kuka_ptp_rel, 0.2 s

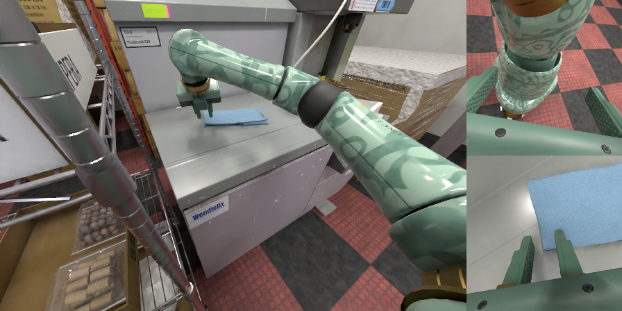R joints 120 27 -78 76 104 -122 -73, 744 -213 897, 44 -24 -86, -38 -92 7, 27. L joints 71 146 -75 136 -71 122 -172, 153 355 874, -38 -75 -53, -91 40 9, 110. Torso joints 87. Camera 271 -43 1123, 67 -39 -63, -51 -86 0

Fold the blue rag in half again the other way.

R: PTP_REL {A1 -1.31, A2 0.15, A3 -0.20, A4 0.70, A5 -1.48, A6 1.14, A7 0.09}
L: PTP_REL {A1 -0.02, A2 -0.02, A3 -0.06, A4 -0.08, A5 -0.06, A6 0.03, A7 -0.11}
